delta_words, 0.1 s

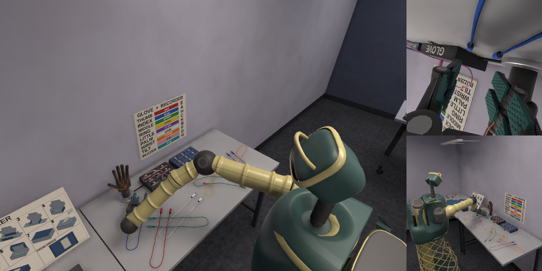R -334 1087 902, -2 30 95, -100 1 -3, 50. Base. Camera 1152, 2 58 82, 100 -3 0

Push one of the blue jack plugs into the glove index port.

R right 1 down 3 tipaway 0 B500500500
